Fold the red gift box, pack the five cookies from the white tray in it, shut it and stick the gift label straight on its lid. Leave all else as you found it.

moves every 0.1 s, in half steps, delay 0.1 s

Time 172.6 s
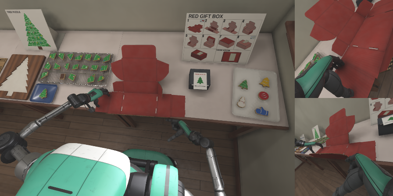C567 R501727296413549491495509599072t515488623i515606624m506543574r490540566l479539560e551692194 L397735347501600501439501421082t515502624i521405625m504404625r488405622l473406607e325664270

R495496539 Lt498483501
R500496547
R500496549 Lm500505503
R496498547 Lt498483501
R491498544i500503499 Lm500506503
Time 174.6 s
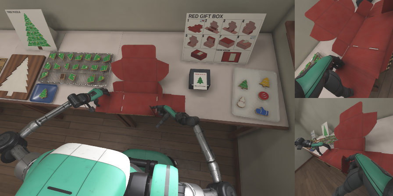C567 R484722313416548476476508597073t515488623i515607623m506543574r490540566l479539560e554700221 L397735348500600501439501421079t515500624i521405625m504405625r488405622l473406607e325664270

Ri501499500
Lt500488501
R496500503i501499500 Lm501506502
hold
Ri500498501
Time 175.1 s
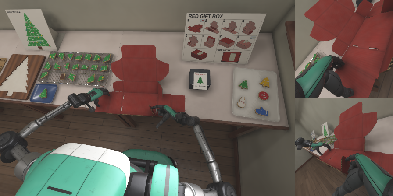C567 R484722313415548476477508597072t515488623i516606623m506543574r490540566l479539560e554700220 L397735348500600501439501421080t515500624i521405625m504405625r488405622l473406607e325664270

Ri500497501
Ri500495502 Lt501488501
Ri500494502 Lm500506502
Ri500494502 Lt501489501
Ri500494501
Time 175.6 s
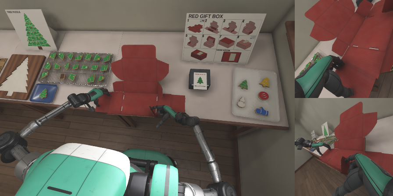C567 R484722313415548476477508597070t515488623i516602625m506543574r490540566l479539560e554700220 L397735348501600501439501421079t515500624i521405625m504405625r488405622l473406607e325664270

hold
hold
hold
Ri499498501
Ri499497501
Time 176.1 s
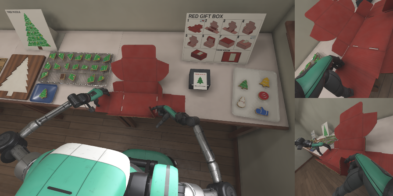C567 R484722313415548476476508597068t515488623i516597626m506543574r490540566l479539560e554700220 L397735348501600501439501421080t515500624i521405625m504406625r488405622l473406607e325664270

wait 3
Ri500499500
hold
hold
Ri501500500
hold
Lt502489501
hold
hold
Ri500499500
hold
hold
R503500506
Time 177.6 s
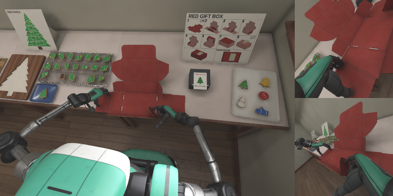C567 R484722313416548476476508597067t515488623i516596626m506543574r490540566l479539560e554700220 L397735348501600501439501421080t515500624i521405625m504406625r488405622l473406607e325664270

R509500507498502500500
R522500508498506500500
R532502509498510500500i500498501e512488486
R537504504498510500500 L495528495m500505502
R540504497500512500500i499500500 L495516495
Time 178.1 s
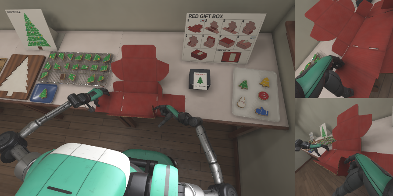C567 R490721314414547480482509598067t515488623i516595626m506543574r490540566l479539560e556697218 L397735348501600501439501421079t515500624i521405625m504406625r488405622l473406607e325664270

R541504489500512502500i499508498 L497500494
R537508481501512504500i500510497 L501484494
R534512474501512504500i500509498 L509474492496504501500t500504500
R533514466501514506500 L519470493498512500500t499509499m500498499
R524516463501514508500 L529476489500520500500t498509499m500496498
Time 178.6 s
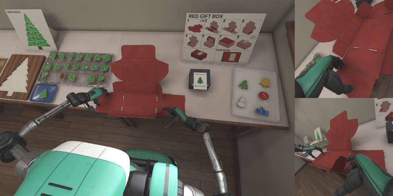C567 R499723309411545490493508599072t515488623i515605624m506543574r490540566l479539560e554695205 L398731346500600499437499422069t517493625i521405625m504410627r488405622l473406607e325663270

R514516463501512508500 L538482487500528502500t499506499
R506516464502512510500 L547488488500530502500m500498499
R502516463502514512500 L553492487498532500500m500499500
R502516463502514512500 L556492484498532500500
R502514465504514511500 L558492482500532500500
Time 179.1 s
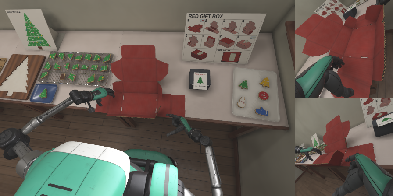C567 R502727300407537503505506600072t515488623i515606624m506543574r490540566l479539560e544697190 L410727343499600498419498441079t515500624i521405625m504406625r488405622l473406607e329666276

R500514467504512513500 L558496482500530500500
R497516472502512514500 L554500482500528500500
R496518478502514514500 L554502482498528500500
R495516485504514513500 L556504482500526500500e528510532
R494518491504512513500 L557504480500526500500
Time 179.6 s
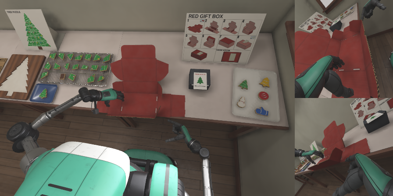C567 R502731293405526516518504598072t515488623i515606624m506543574r490540566l479539560e530699180 L425726338498600499406498465079t515500624i521405625m504406625r488405622l473406607e335670284

R493522495504512513500 L555502480500526500500
R493524495506512513500 L555504480500526500500
R491524495506512513500 L555506478500524498500
R489524498506512513500 L555508476500522498500
R487526498506512513500 L552510475500522500500
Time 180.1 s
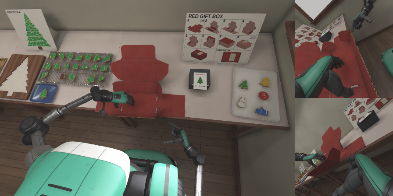C567 R500736292405513528528502596072t515488623i515606624m506543574r490540566l479539560e518704179 L439728333498600499401498488079t515500624i521405625m504406625r488405622l473406607e345674292

R487526496506512513500e462514503 L552514475500518500500
R487528496504510513500 L548522475500512500500
R487524498504508510500e482508503 L539522479500508500500
R490516500503508508500e492502501 L528516485500506500500
R496510499 L515510491500504500500
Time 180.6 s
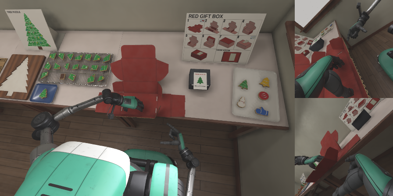C567 R497741292407501536536500593072t515488623i515606624m506543574r490540566l479539560e511707180 L451732327497600499400497500079t515500624i521405625m504406625r488405622l473406607e352678296

R498504498
hold
L500500500
hold
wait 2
R503498495
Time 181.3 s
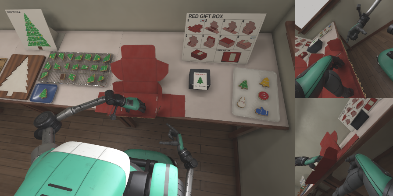C567 R496743292408500538538500592072t515488623i515606624m506543574r490540566l479539560e510707180 L453733326497600499400497502079t515500624i521405625m504406625r488405622l473406607e353678296

hold
hold
hold
R500500500
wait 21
L502500498
L503502493500500498500
L504506489501500496500
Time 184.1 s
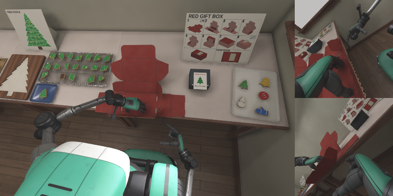C567 R497743291408500538538500592072t515488623i515606624m506543574r490540566l479539560e511707180 L453733325498600499400498502079t515500624i521405625m504406625r488405622l473406607e353679296

L504506485501502496500
L501504484
L499500484500504500500
L497500482500506500500
L495500481500506500500e491494497
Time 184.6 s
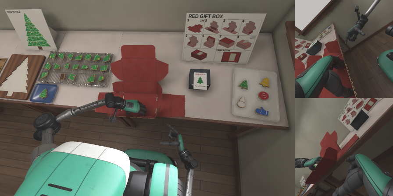C567 R497743291408500538538500592072t515488623i515606624m506543574r490540566l479539560e511707180 L454734322500600500400500504079t515500624i521405625m504406625r488405622l473406607e352679295

L495500485500504500500
L494500491
hold
hold
L499498508i500501500
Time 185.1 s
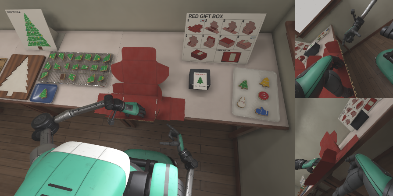C567 R497743291408500538538500592072t515488623i515606624m506543574r490540566l479539560e510707180 L452734319500600500400500507079t515500624i521405625m504406625r488405622l473406607e350679294

L497496517
L495494529
L491494540
L486496545
L480500546
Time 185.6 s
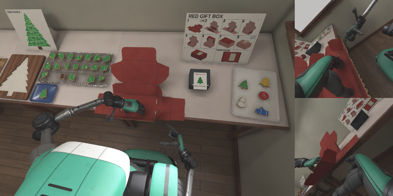C567 R497743291408500538538500592072t515488623i515606624m506543574r490540566l479539560e510707180 L451733326500600500400500507079t515500624i521406625m504406625r488405622l473406607e352678295

L475502545
L473500543
L478500534
L483500521
L490500510
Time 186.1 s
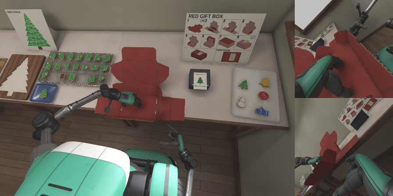C567 R497743291408500538538500592072t515488623i515606624m506543574r490540566l479539560e510707180 L445734336500600500400500507079t515500624i521406625m504406625r488405622l473406607e352678296

hold
hold
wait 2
L500506500
L500516500
L500520500
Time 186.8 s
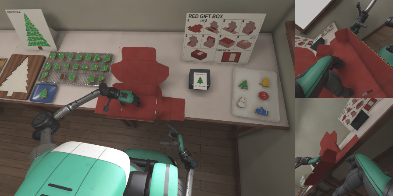C567 R497743291408500538538500592072t515488623i515606624m506543574r490540566l479539560e511707180 L444735337500600500400500507079t515500624i521406625m504406625r488405622l473406607e351678295

L500520500
L498520500
L498522500m499498501
Lm499497501
hold
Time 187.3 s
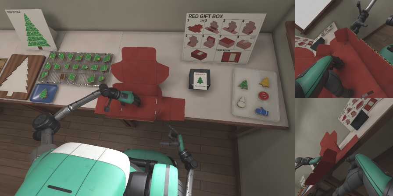C567 R497742291408500538538500592072t515488623i515606624m506543574r490540566l479539560e511707180 L445735337501600501400501507079t515502624i521406625m505408624r488405622l473406607e352678295

L496520499m499496502
Lt499498501i500499501m499495502
hold
Lm499494502
Li500501500
hold
Lm499493501
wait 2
Rm500500501 L498522500m498492502
Ri502500500m499501511r500499505l500499501
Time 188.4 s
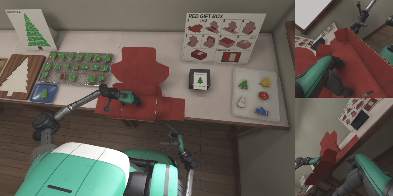C567 R497742291408500538538500592072t515488623i515606624m506543574r490540566l479539560e511707180 L444735337501600501400501506079t515501625i521406626m504407625r488405622l473406607e352678295

Ri504500500m498514534r499501525l501497513 Lm498492501
Ri505500500m498537546r497527550l499509537 Lt500499499m498491501
Ri504500500m499557536r498561548l494542546
Rm500542516r499560527l491563528 Lm498491501
Rm500525501r500534506l495551506 Lm498490501
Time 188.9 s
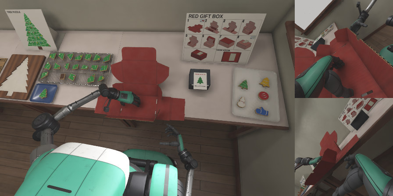C567 R497742291408500538538500592095t515488623i521605624m504588625r487580623l475562607e511707180 L444735337502600501400502507079t515501624i521406626m504407625r488405622l473406607e351679295

Rm500512499r500515498l499525494
Rm500508500r500508498l501509496
Rl500505497 Lt500499501
R503502504t500504501i500490501m500492500r500497500l500496502 Lm498490501
R509504505498502500500t500510501m500487500r500489500l500496502 Lm498489501
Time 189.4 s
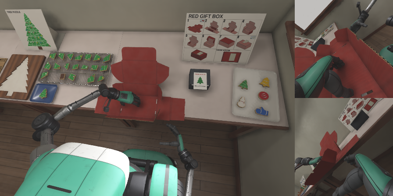C567 R497742291408500538538500592096t515489623i521603624m504604625r488606621l472601604e511707180 L444735337501600501400501507079t515501624i521406626m504407625r488405622l473406607e351679295

R517508505496504501500i500491501m500488500r500488500l500496502
R526510508492504501500t500506500i500495500m500495500r500496500l500497501
R530510511492506499500t500502500m500499500r500497500
R531508513492506499500t500511501i500493501m500497500
R531506515490508500500t500503500i500500501m500499500 Lt499499500m499490500
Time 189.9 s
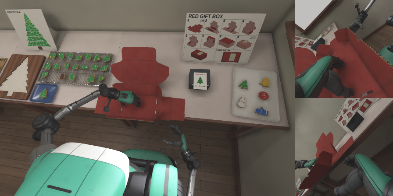C567 R503745293409502542542505590077t515500624i521591625m504593625r488594622l473591608e513707180 L444735337501600501400501507079t515500625i521406626m504406626r488405622l473406607e351679295

R529502517490508500500t500501500i500501500l499503499
R527500518490506500500
R528500520492506501500 Lm499490500
R528500521494504501500
R525498526
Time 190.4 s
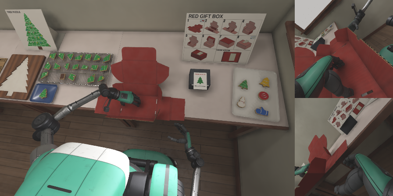C567 R511745297412505547547512587076t515501624i521592625m504592625r488593622l473593608e517706182 L444735337501600501400501506080t515500624i521406626m504404625r488405622l473406607e352679295

R521496529
R516498524 Lm499493501
R511496516
R506492509
R503482506i501505500e513490494 Lm499494501
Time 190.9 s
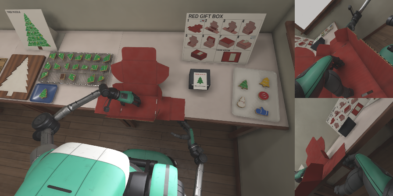C567 R514744302412505547547513587074t515501624i520588625m504592625r488593622l473593608e521708185 L444735337501600501400501506080t515501624i521406626m504404625r488405622l473406607e352679295

R501470506502502498500i501506500
R501460506503500495500i501507500 L498520498t499499500m499495501
R499452506507498493500m503500500 L498520498
R497446509512498490500i501507499m506500500
R494460511514498489500i501505499m504507500 Lt499499500m500495501
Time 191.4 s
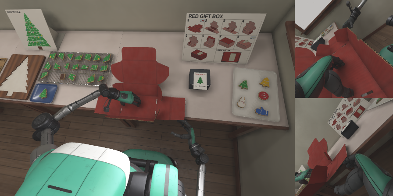C567 R514735301412508547548510587074t515501624i521594626m502585625r487593622l472593608e524704181 L444735337501600501400501506080t515501624i521406626m503404625r488405622l473406607e352679295

R495464515516496489500m504509500 L500522500m500496501
R494468513518492489500r500501500 Lm501496501
R494470513523488490500i501500500m500501500r501506499 L498522500m500497501
R495478515525484490500i501499500m499499500
R497480517526482487500i501498500r500501500l500504498 Lm500497501
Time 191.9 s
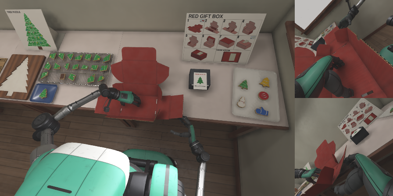C567 R513728303410509542541492591078t515501624i521595625m505593625r488593621l472591609e522707184 L445735337501600501400501506081t515501624i521406626m504404625r488405622l473406607e352679295

R495482519528480487500m499499500
R495484517528480487500i501499500r500499500e513520540 Lm500498501
R493486517526482485500
R493488517526484485500i500499500
R493490517526486485500 Lt498498501
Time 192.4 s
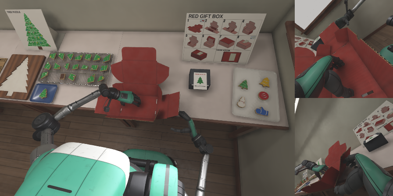C567 R511723307405512529523465591076t515501624i522592625m504592625r488593621l473591608e525712195 L445735337501600501400501506081t515501624i521406626m504404625r488405622l473406607e352678295

R493492519526486485500 Lm500499502
R494492521526486485500
R494490521526486483500
R492490522526486483500 Lt498497500
R492490524526486485500i500502500 Lm500499501
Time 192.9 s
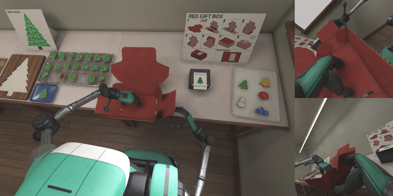C567 R509721311404520521505441581076t515501624i521591625m504592625r488593621l473591608e527716206 L445735337501600501400501506081t515501625i521406626m504405626r488405622l473406607e352678295

R492490524526486485500i500502501
R494490521526486483500
R494490521526486483500 Lt498497500m500500501
R492492522524486486500
R493496517517490491500i500502499
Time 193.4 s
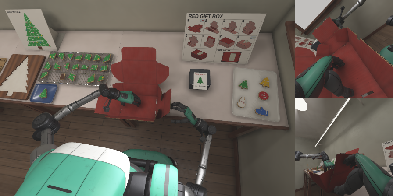C567 R507719316405529514486424564076t515501624i521592626m504592625r488593621l473591608e530717219 L445735337501600501400501506081t515501624i521406626m504404625r488405622l473406607e352678295

R494498511511494494500
Lm499501501
R499500504 Lt497496499
Lt497496500
hold
Lt498495501m500502502
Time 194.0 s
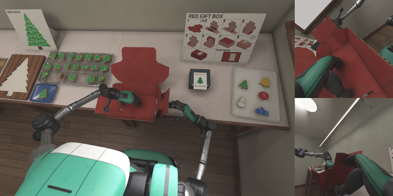C567 R507718317406531513483422560076t515501624i521593625m504592625r488593621l473591608e530717222 L445735337501600501400501506081t515502624i521406626m504405625r488405622l473406607e352679295

hold
R499502504
R499502506
Lt498495500
Lm500503501
Lt498494500
Lt498494501
R497500507502498498500
R495498509507496495500
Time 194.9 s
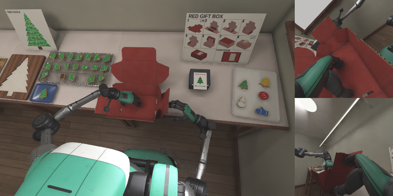C567 R507718317406530513483422560076t515501624i521593625m504592625r488593621l473591608e530717222 L445735337501600501400501506081t515502624i521406626m504405625r488405622l473406607e352679295

R495496515514492489500i501500500
R491494520520488486500 Lt498493501m500504502
R488492522524488486500e515492540
R485492521524488486500i499501500
R483492521524486484500i499501500
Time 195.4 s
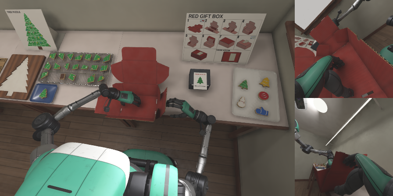C567 R505717321408538511470415544076t515501624i522592625m504592625r488593621l473591608e533716231 L445735337501600501400501506080t515501624i521406626m504405625r488405622l473406607e352679295

R484490523524486484500
R484488523522488486500
R481488520518490489500
R479488518516490489500 Lm500505501
R479488518516492489500
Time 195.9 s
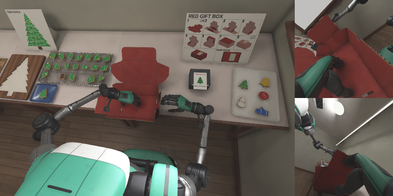C567 R500714326412548509455413522076t515501624i521592626m504592625r488593621l473591608e534714241 L445735337501600501400501506080t515501624i521406626m504405625r488405622l473406607e352679295

R479488518519492491500
R476492516517490491500 Lt498492501
R474494515511494492500
R473496511505498491500
R473498509501500492500 Lt498492500
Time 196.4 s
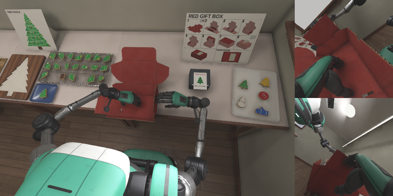C567 R494712329416554510447416507076t515501624i521592626m504592625r488593621l473591608e533713246 L445735337501600501400501506080t515501625i521406626m504405625r488405622l473406607e352679295

R473498507499500494500
R471500507499500494500 Lm501506501
R473502507499500492500
R475504506498500490500i500502499
R476508504498500488500
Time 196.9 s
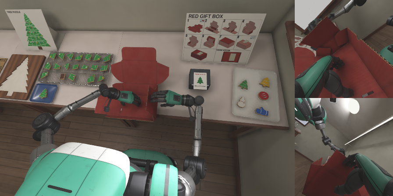C567 R487712331420559509441420507076t515501624i521592625m504592625r488593621l473591608e532713247 L445735337501600501400501506080t515501624i521406626m504405625r488405622l473406607e352679295

R480508503500500490500 Lm500506501
R487508504499500492500i500499501
R490506504i500499501m500500501
hold
Rm500500501
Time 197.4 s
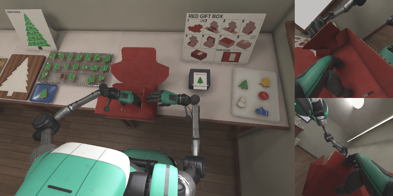C567 R484713331424564509436424508076t515501624i521593626m504592625r488593621l473591608e532713247 L445735337501600501400501506080t515501624i521406626m504405625r488405622l473406607e352679295

Lt499493501
hold
R496504503500500498500
R494504503499500496500 Lm500507501
R492506503499500494500
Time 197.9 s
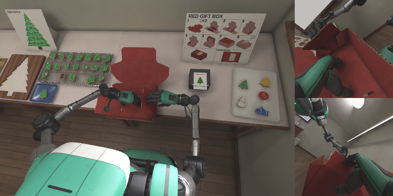C567 R483713331425565509435424508076t515501624i521593626m504593626r488593621l473591608e532713247 L445735337501600501400501506080t515501624i521406626m504405625r488405622l473406607e352679295

R490506502499500492500
R488508502499500492500
R488508502498498490500
R490508504500498490500 Lt500493501
R492508503500500490500m501499500
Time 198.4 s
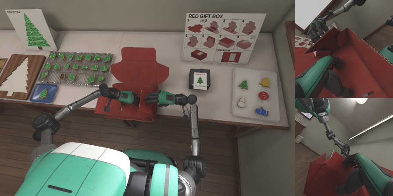C567 R481715331429570508430429508077t515501624i521593626m503593626r488593621l473591608e532712248 L445735337501600501400501506080t515501624i521406626m504405625r488405622l473406607e352679295

R492510503498500488500
R494512503498500488500
R494510503498500490500
R496508503499500492500m501496500
hold
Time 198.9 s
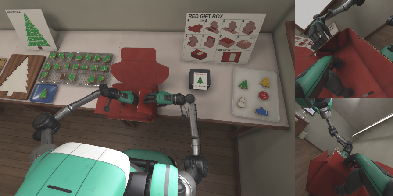C567 R480717331435576508425435509078t515501624i521593626m504595625r488593621l473591608e533712248 L445735337501600501400501506079t515500625i521406626m504405625r488405622l473406607e352678295

Rm501495500
Ri500499500
Rm501494500
hold
Rm500494500
Rm500494500 Lm500508501
hold
Rm500494500
L494504499
Rm500494501 L491480497
Rm499493501 L488456500498498500500t501498500
L486442502496496499500t500504500m500497500
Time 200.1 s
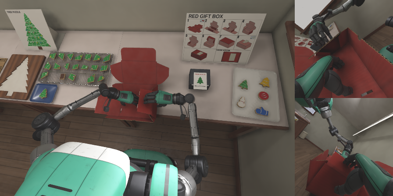C567 R480717331436576507424435508076t515501624i521592626m505593625r488593621l473592608e533712248 L444732337500600500400500506070t515495625i521406626m504412626r488405622l473406607e350677295

R500504500 L482450501491490495500t500506499m500494499
R500504502 L478462502484480493500m500494499
Rm500495500 L472472505480476489500
L471476507480474489500
L471478509480474489500m500499500
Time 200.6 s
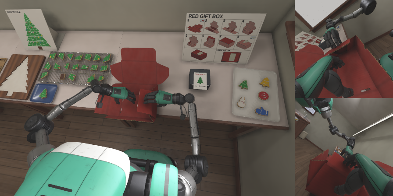C567 R480717331436576508424435508076t515501624i521592626m504592626r488593621l473592608e533712248 L438721337508599489401507491079t515500624i521406626m504406625r488405622l473406607e344674291

Rm500496500 L473482509480476489500
L471484511480476489500
L471484511480476489500
Rm499496499 L471484511480474489500
L470486511480474489500
